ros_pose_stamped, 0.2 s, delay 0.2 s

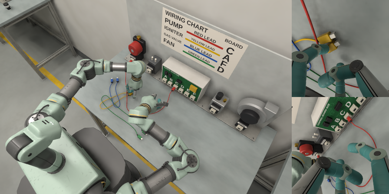R 539 20 1075, 78 29 -55, -53 -15 -83, 35, tips 0 28 102, 21 12 147, -21 12 147. L 544 220 889, -20 5 -98, 96 -21 -21, 41, tips 0 -29 103, 27 -17 148, -22 -13 146. Base. Camera 163 -315 1896, 35 39 -85, 70 -71 -3
right_pose: {position: {x: 0.5389, y: 0.0198, z: 1.0755}, orientation: {x: -0.713, y: 0.519, z: -0.262, w: 0.393}}
right_gripper: {position: 0.0354}
right_thumb: {thumb_x: 0.0000, thumb_y: 0.0283, thumb_z: 0.1022}
right_index: {index_x: 0.0213, index_y: 0.0121, index_z: 0.1469}
right_middle: {middle_x: -0.0212, middle_y: 0.0120, middle_z: 0.1471}
left_pose: {position: {x: 0.5438, y: 0.2200, z: 0.8887}, orientation: {x: -0.776, y: -0.622, z: 0.062, w: 0.083}}
left_gripper: {position: 0.0413}
left_thumb: {thumb_x: 0.0000, thumb_y: -0.0285, thumb_z: 0.1025}
left_index: {index_x: 0.0275, index_y: -0.0169, index_z: 0.1484}
left_middle: {middle_x: -0.0218, middle_y: -0.0126, middle_z: 0.1465}
base: {forward: 0.0000, left: 0.0000, turn_left: 0.000}

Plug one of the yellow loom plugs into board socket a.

right_pose: {position: {x: 0.5396, y: 0.0193, z: 1.0751}, orientation: {x: -0.713, y: 0.519, z: -0.262, w: 0.393}}
right_gripper: {position: 0.0349}
right_thumb: {thumb_x: 0.0000, thumb_y: 0.0281, thumb_z: 0.1017}
right_index: {index_x: 0.0213, index_y: 0.0118, index_z: 0.1475}
right_middle: {middle_x: -0.0207, middle_y: 0.0121, middle_z: 0.1468}
left_pose: {position: {x: 0.5490, y: 0.2009, z: 0.8895}, orientation: {x: -0.776, y: -0.622, z: 0.065, w: 0.079}}
left_gripper: {position: 0.0310}
left_thumb: {thumb_x: 0.0000, thumb_y: -0.0287, thumb_z: 0.1023}
left_index: {index_x: 0.0159, index_y: -0.0064, index_z: 0.1454}
left_middle: {middle_x: -0.0221, middle_y: -0.0120, middle_z: 0.1462}
base: {forward: 0.0000, left: -0.0001, turn_left: 0.000}
